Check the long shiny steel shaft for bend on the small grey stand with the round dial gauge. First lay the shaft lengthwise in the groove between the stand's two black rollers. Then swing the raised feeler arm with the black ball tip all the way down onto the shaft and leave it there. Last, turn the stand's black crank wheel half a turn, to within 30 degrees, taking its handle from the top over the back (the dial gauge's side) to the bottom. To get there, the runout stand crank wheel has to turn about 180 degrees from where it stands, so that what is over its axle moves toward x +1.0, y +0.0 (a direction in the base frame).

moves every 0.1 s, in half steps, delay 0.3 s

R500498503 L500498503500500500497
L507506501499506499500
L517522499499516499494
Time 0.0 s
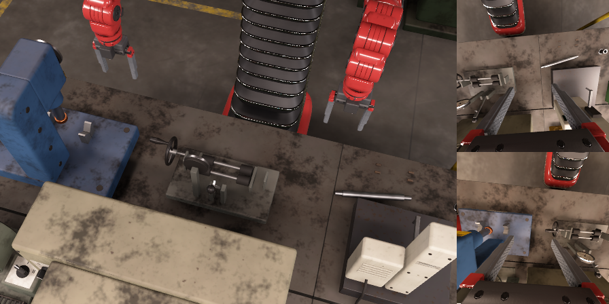C560 R422776475500600500596500473080e436714522 L576773431500600500596500473080e593711476

R503498503 L535548494497532497500
L555574490497550494494e524564500
L573596488494564492500
L583614489494572492494
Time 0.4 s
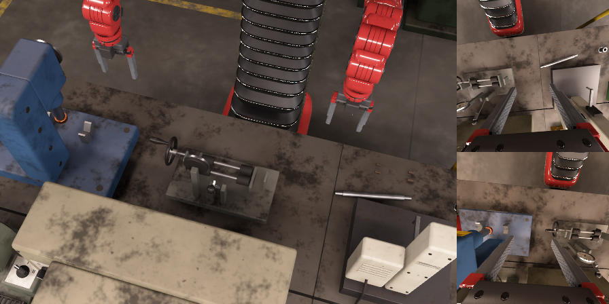C560 R422776475500600500596500473080e436714522 L578776430501600500594499466071e594713476

Re501496496 L589622488492578490500e543576518
Re503496497 L590626487492580490493e542582516
Re501494496 L588630486492580490500e543584515
L587632487492582490494
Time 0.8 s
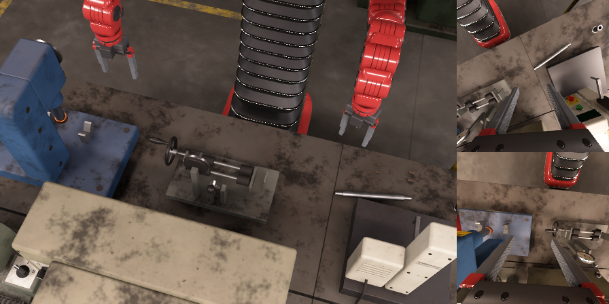C560 R422776475500600500596500473080e436714522 L592794427505600496573494432053e600724478

L590632484491582489500
L588634483490582491495
L583638483490578491500
L579640485491572492500
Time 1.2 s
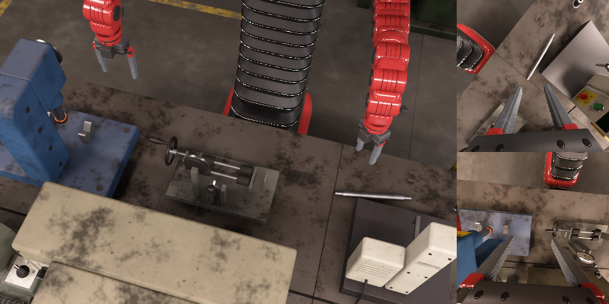C560 R422776475500600500596500473080e436713522 L605815425507599491537489408041e607736479

L563636487493558493500
L545632492494540495500
L527618494
L515596498496510496503
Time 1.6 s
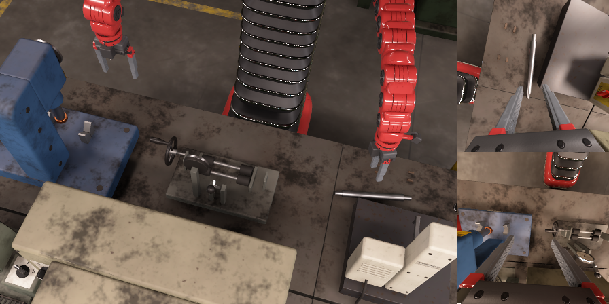C560 R422776475500600500596500473080e436713522 L616834422506599486504486401041e613747478

L508568500
L504538501
L503516503499500499496
hold
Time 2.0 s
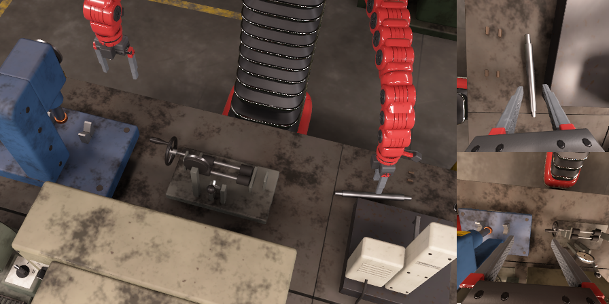C560 R422776475500600500596500473080e436713522 L619852421506599484494484401044e614759476

hold
hold
hold
hold
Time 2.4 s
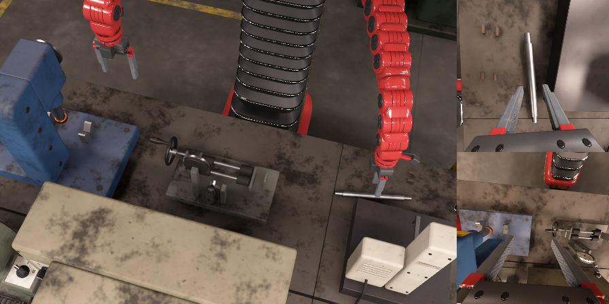C560 R422776475500600500596500473080e436713522 L619853421506598484494484401040e613761476

hold
hold
R500498503 L502494504
hold
L500494506
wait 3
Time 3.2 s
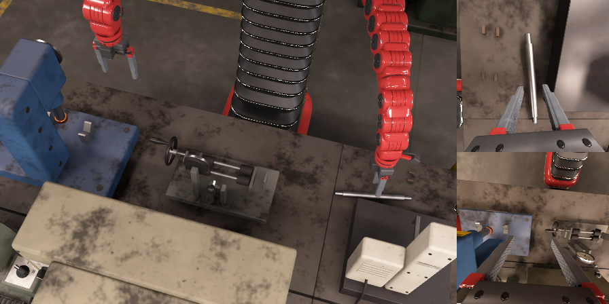C560 R422776475500600500596500473080e436713522 L620853421506598484494484401040e614760476

hold
L500512500499502501500
L501528496
L500546494500504500500
L501556493
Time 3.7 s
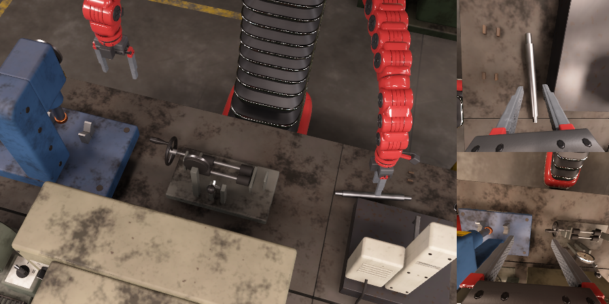C560 R422776475500600500596500473080e436713522 L619853421506598484494484401040e614760476

L501554496499504499500
L500550500
L501530501
L500516503499502499500
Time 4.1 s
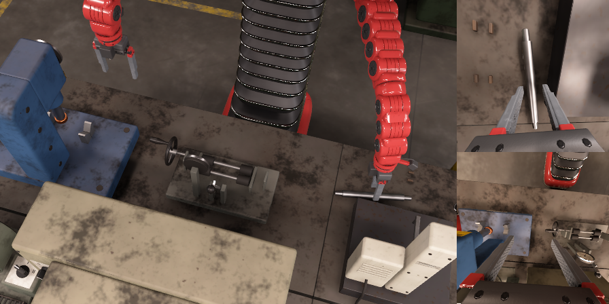C560 R422776475500600500596500473080e436713522 L619861420505599484492484402040e611771476

hold
hold
hold
L502496504500500500460
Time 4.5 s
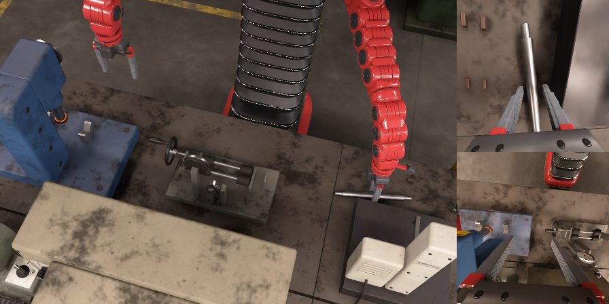C560 R422776475500600500596500473080e436713522 L619865420505598483491484402040e609775475

hold
L500496506
hold
L499496504
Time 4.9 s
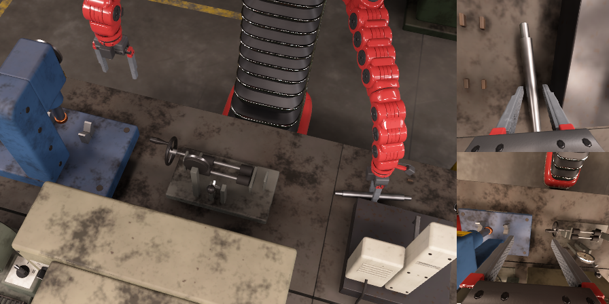C560 R422776475500600500596500473080e436713522 L619865419505598483491484402029e609775475

hold
hold
hold
hold
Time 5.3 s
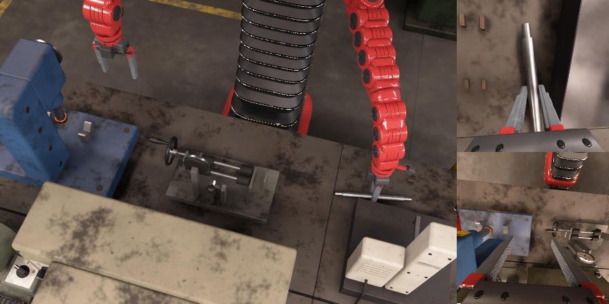C560 R422776475500600500596500473080e436713522 L620865419505598483491484402024e609775475

hold
L497496506
hold
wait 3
L497478506
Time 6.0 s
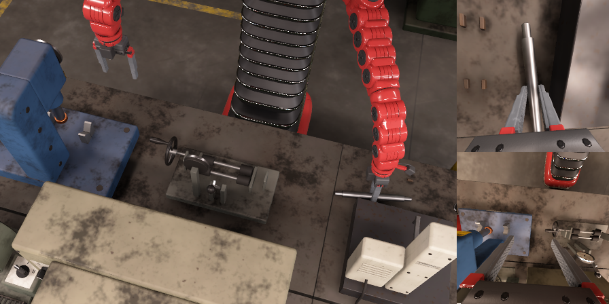C560 R422776475500600500596500473080e436713522 L619865420505598483491484402024e609775475

L499458504e506480508
L499422504
L495392506
L465376512497502500500
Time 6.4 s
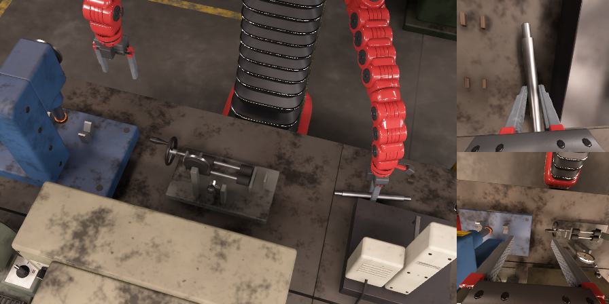C560 R422776475500600500596500473080e436713522 L619863420505599484491484402024e610774476

L430382518
L395408518499506499500
L376436515499508499500
L362456515500508500500
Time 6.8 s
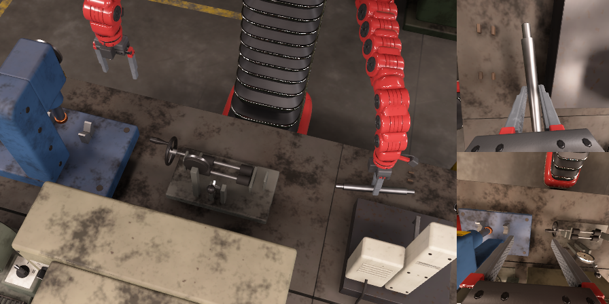C560 R422776475500600500596500473080e436713522 L615849421505598483490484402024e610766481

L361466517499508501500
L385470517499506501500
L416476513
L442480510499504501500e471482496
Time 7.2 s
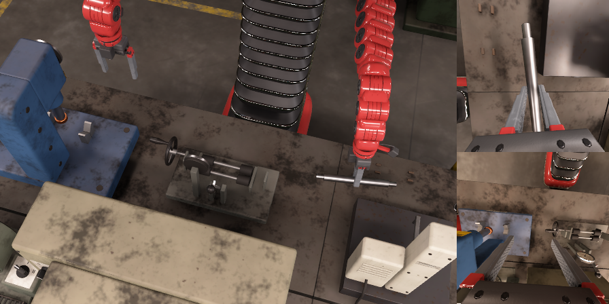C560 R422776475500600500596500473080e436713522 L595841423505598483487484402024e599762483

L451484507499506501500e482468487
Re501498496 L454484507e485440475
Re501506493 L458486511e481428470
Re500506492 L464482510e473430473
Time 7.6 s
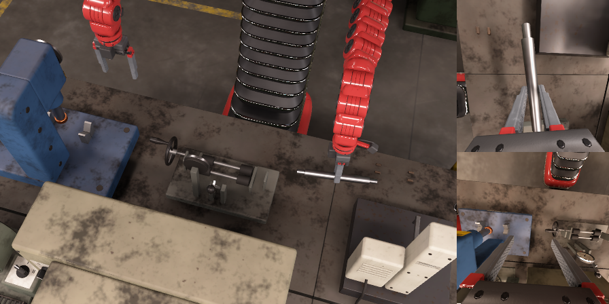C560 R422776475500600500596500473080e436713522 L582839424504598482483483403024e593759483

L447478514500500500500e451434477
L414472517500502500500e421436480
L382468520499506499500e394440485
L364466522499508499500
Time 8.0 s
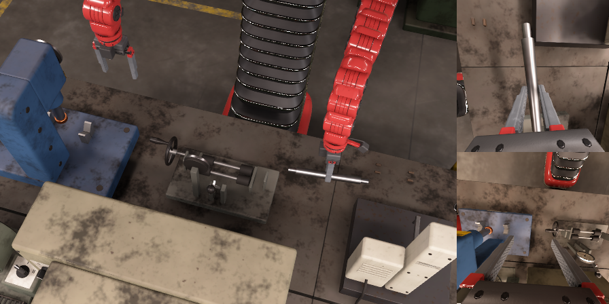C560 R422776475500600500596500473080e436714522 L576838425504598482483483403024e590749480

L354464524499508499500
L351462524499508501500e394482501
L347466526499508501500
L350470529499508501500
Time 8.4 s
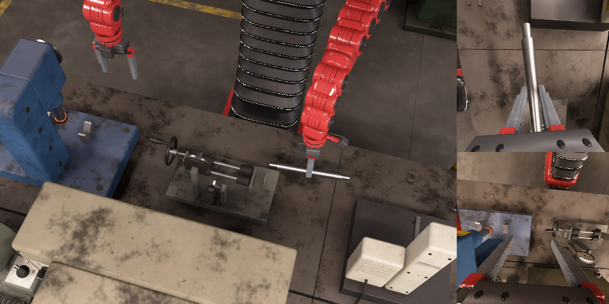C560 R422776475500600500596500473080e436714522 L557834427504598482479483404024e575741479

L351478527499508501500
L353488526
L360502524499506501500
L367516522
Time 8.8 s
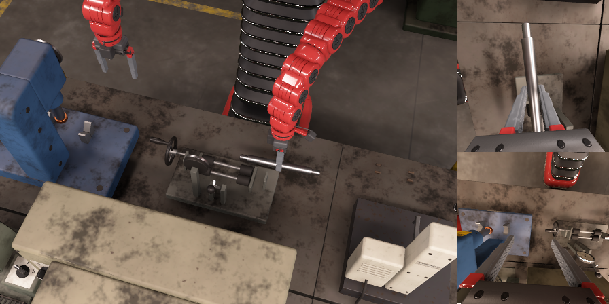C560 R422776475500600500596500473080e436715522 L531830431503598481475482405024e558739480

L381522522
L394524522
L410524521
L427520515
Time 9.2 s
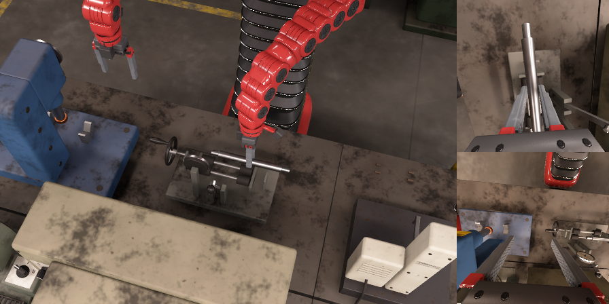C560 R421776475500600500596500473080e436715522 L510833434502598482473483405024e542743480

L450516511
hold
L493502505499500499500
hold
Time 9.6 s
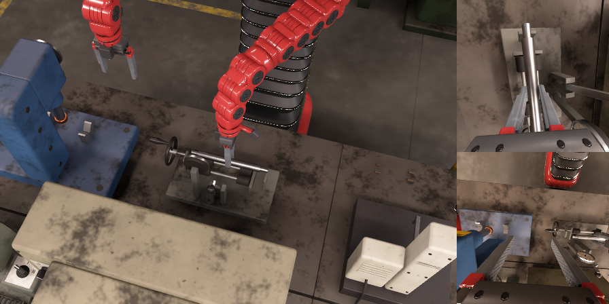C560 R421776475500600500596500473080e436715522 L498837436502598481473482405024e531751482

hold
hold
L500494503
L501504501
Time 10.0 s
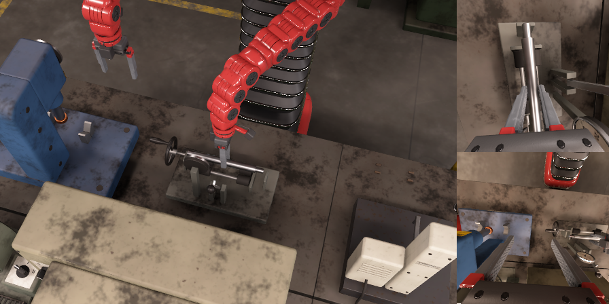C560 R422776475500600500596500473080e436715522 L498838436503598481473482405024e529753483

L503516503
L504528501
L503532503
L503530503
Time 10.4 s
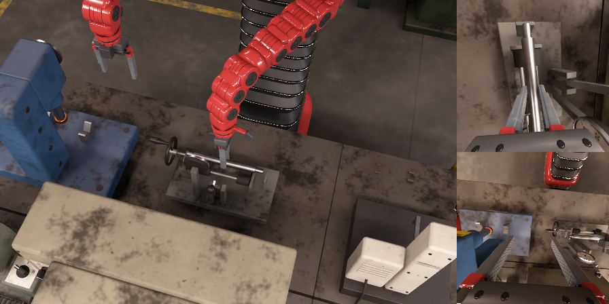C560 R421776475500600500596500473080e436715522 L497839436502598481473482405024e529754483

L502528504500500500515
L504520504
hold
hold
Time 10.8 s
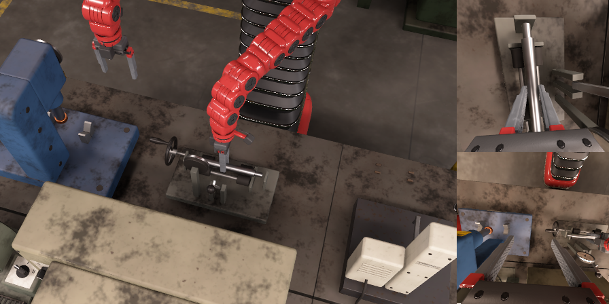C560 R421776475500600500596500473080e436715522 L497845435502598481473482405024e527759484

hold
hold
hold
hold
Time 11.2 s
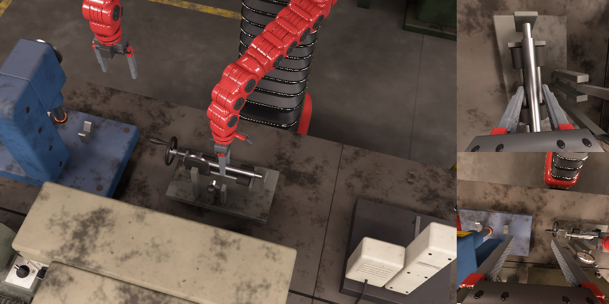C560 R421776475500600500596500473080e436715522 L497847435502598481473482405039e526761484

hold
hold
L506496503
L509496502
hold
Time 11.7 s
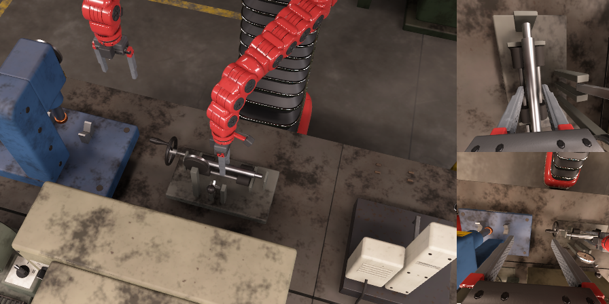C560 R421776475500600500596500473080e436715522 L497846435502598481473482405039e526761484

hold
hold
hold
L504494504500500500505
R506504500499492501500 L504478504
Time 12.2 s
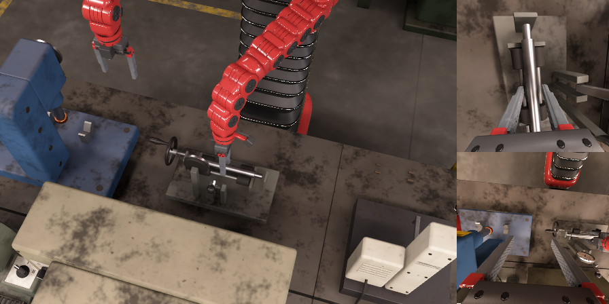C560 R421776475500600500596500473080e436715522 L498846435502598481473482405039e527760484

R511510497497484500496 L502454504499500501507
R515522492497472500500 L503422503497492506500e525456496
R521530489496460502492 L501398501498482511500
R523538486494450500500 L503394494494466522500
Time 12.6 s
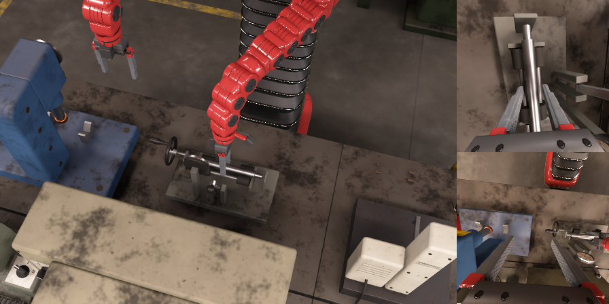C560 R422777475500600499597500477080e436715522 L498843435502598480473482405046e528758483

R526542483493442502497 L501402487492452530500
R529546480493438502500 L499416483491442537500e548516522
R529548477492436500496 L498430479491438540504
R530550476492434500500 L499434475489436542500e518546540
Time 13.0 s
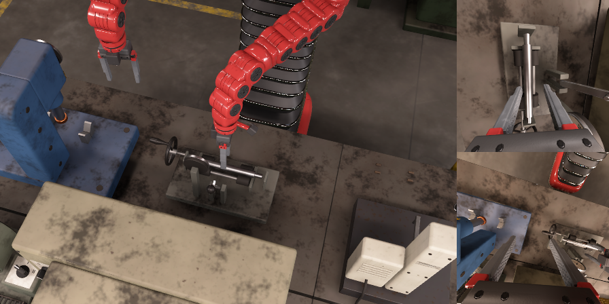C560 R425783472501600497600499503069e438719522 L498828434496597476492476403046e535752485

R529550477492434500496 L500438473488434543500e495556550
R527550476492434500500 L503440473488432543497
R528548475490434502497 L504444474489432542500
R528548475490434502500 L504448471488432540500
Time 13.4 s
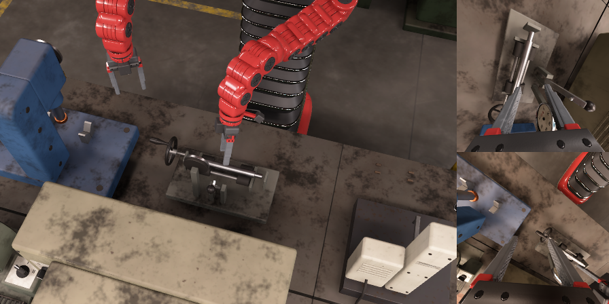C560 R429791469502600494594500533061e439724521 L497819431486594468524472407050e539758490

R530548476490434502496 L503450467488432540500
R527548476490434502500 L499450459487432542500
R529552480493434502496 L493454451488432540500
R529560480493434502500 L484462431485432540500
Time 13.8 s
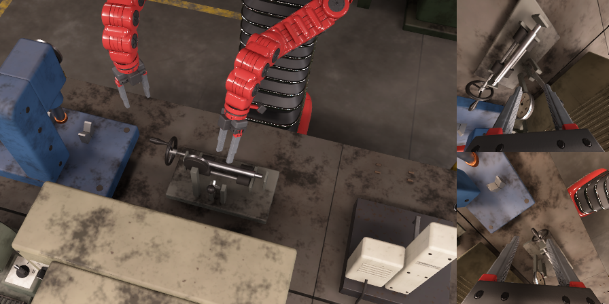C560 R433800464505599491574503567054e441729520 L497810426479587455565478427047e535763498

R532566480490436502500 L472474415486436539500
R530576481490442502500 L463494404488444535500
R528582484489450503500 L460510401489454530500
R521586486489466503500 L468524417491468522500
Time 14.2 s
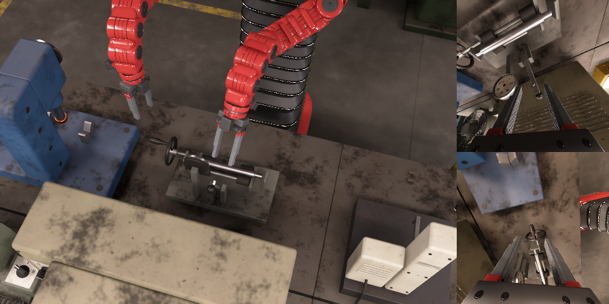C560 R437808461507599490550505586050e443734517 L494805417480580444587488452047e532765497

R517586491490480505503 L478532437495480514500
R512572492492492503500 L488534457
R511554497493498502500 L494532468500496506476
R508534500496500502495 L499522480
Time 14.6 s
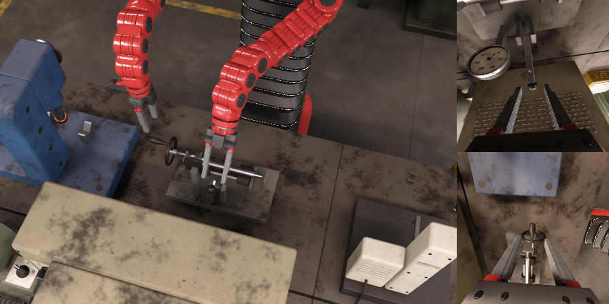C560 R440821459509599486530510595050e444742516 L488808403483575436596497471047e531761487

hold
hold
R501496501499502501505
R501496501 L504500501500502500495
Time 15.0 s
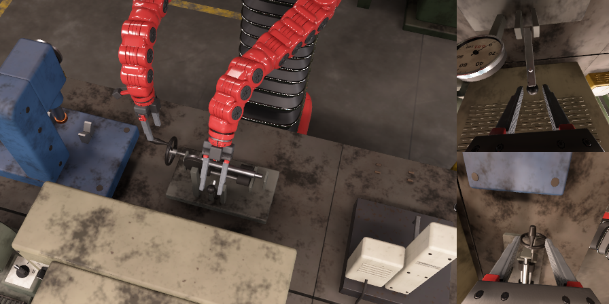C560 R441829458509598484528513595048e445746516 L487812398482574436596500473026e530757482

L504498504
L506496511501502499500
L511490521504500498500
L514486535508500497500
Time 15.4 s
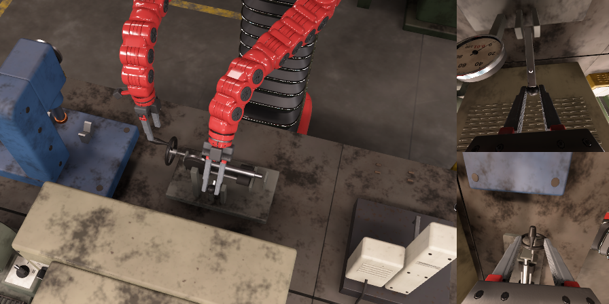C560 R441829458508598484529513595048e445746517 L487812398482574436596500473025e530757482

L519482550511500497500
L523482564515500495500
L525484577518500495500
L528492588522500493500
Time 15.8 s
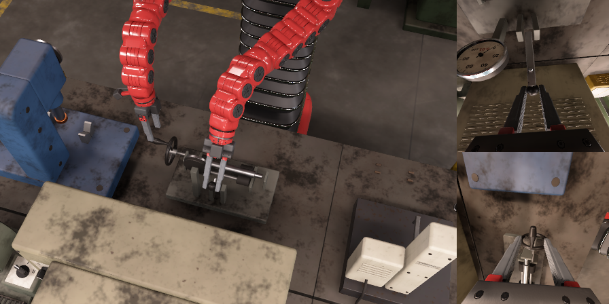C560 R441829458508598484529513595048e445745516 L488811402483576438596500473025e531759485

L532502596524502492500
L535516602525502493500
L535530607526500492500
L535544604526500492500e491520549
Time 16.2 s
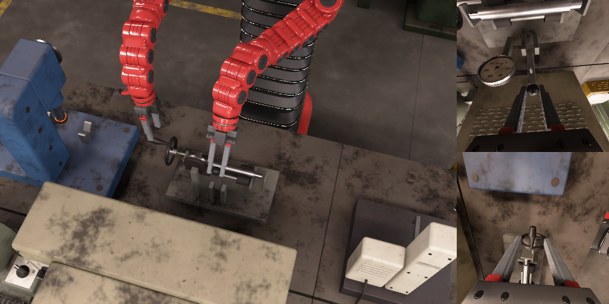C560 R441829458508598484529513595048e445746516 L492809415485582445596500473026e531762492

L535556599528500490500
L530566586528500490500
R504498501 L529574575526500492500
R504510498 L523578561524500492500
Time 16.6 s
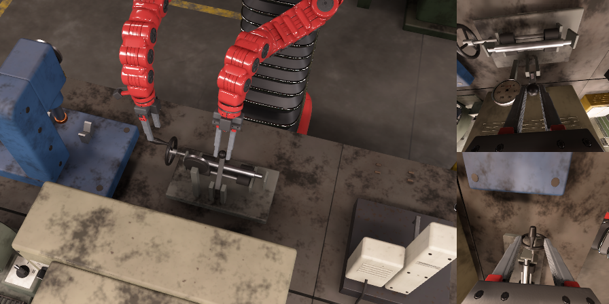C560 R441829458508598484529513595048e445745516 L497816432488590458596500473026e529767502

R506526497 L519580550522500493500
R508540494 L516576536521500492500
R511546494 L514570526519500493500
R510548492 L511556518515500495500
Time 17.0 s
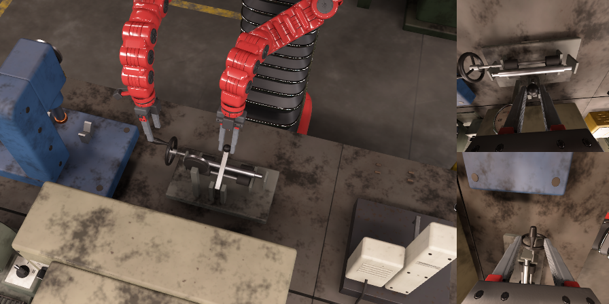C560 R441831457508598484529513595048e445746516 L499828441491595469596500473026e529771505

R508546494499500501471 L509542511511500497521
R506534497 L509528508507500498500
hold
hold
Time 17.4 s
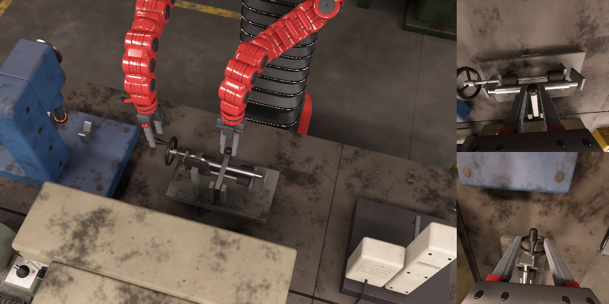C560 R442838456508598484529513595048e446751513 L500836443494597476596499472030e531774502

hold
hold
R501498501500500500497
R503498503500500500496
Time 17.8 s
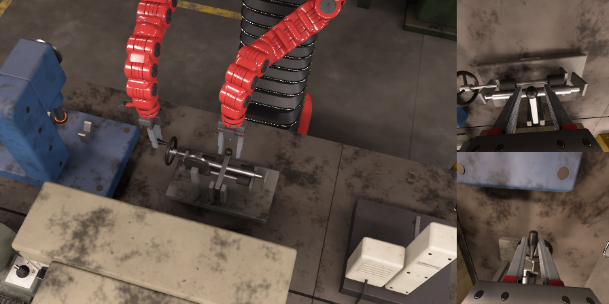C560 R442841456508598483529514595021e447753512 L501838444494597478596499472047e531774501

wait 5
L500498500
hold
hold
hold
hold
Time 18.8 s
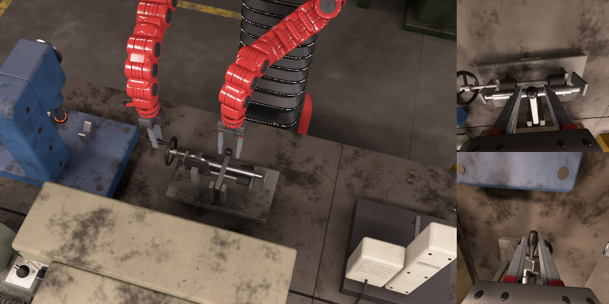C560 R442841456508598483529514595021e447753513 L500838444494597478596500472047e531774501

R500498492 L500480503
R498500482 L502460504500500500505
R493504469 L503432506
R488510460 L512414505503500500514
R486522453492500503500 L534414501507500498500
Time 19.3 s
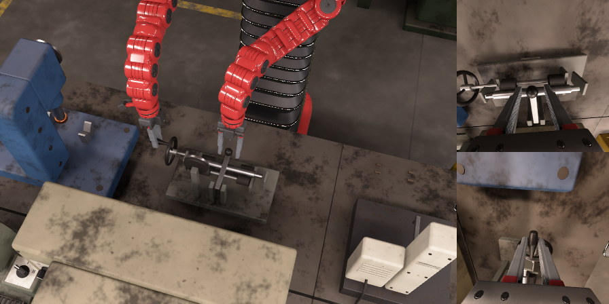C560 R442841455509598485529512595021e447754511 L500835444494597478596500472051e531773501

R486536455490500505500 L556424494508500497513
R489548458487502505500 L576438491511500497500e541454467
R492556461486502506500 L583448489511500497507
R496560472486502506500 L577460492513500495500e550462462
